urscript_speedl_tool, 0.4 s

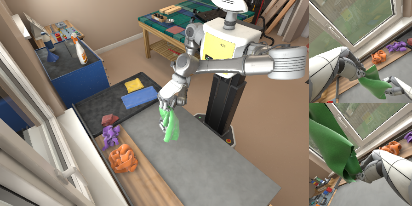R 41 870 606, 43 24 -87, -90 0 -45, 0, tips 17 44 135, 27 55 136, 7 53 137, -11 51 132. L 12 643 600, 0 100 0, 80 0 60, 0, tips 17 -42 135, 25 -55 136, 6 -53 136, -11 -51 131. Base. Camera 1061, -5 72 70, 100 7 0

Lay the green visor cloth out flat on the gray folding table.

speedl(in_tool([-0.001, 0.001, -0.007, 0.01, -0.02, 0.00]), a=5) # right
rq_move(254) # right
set_thumb([0.000, 0.000, 0.000]) # right
set_index([0.000, 0.000, 0.000]) # right
set_middle([0.000, 0.000, 0.000]) # right
set_ring([0.000, 0.000, 0.000]) # right
speedl(in_tool([-0.001, 0.000, 0.001, 0.00, 0.00, 0.00]), a=5) # left
rq_move(254) # left
set_thumb([0.000, 0.000, 0.000]) # left
set_index([0.000, 0.000, 0.000]) # left
set_middle([0.000, 0.000, 0.000]) # left
set_ring([0.000, 0.000, 0.000]) # left
set_base([0.000, 0.000, 0.000])
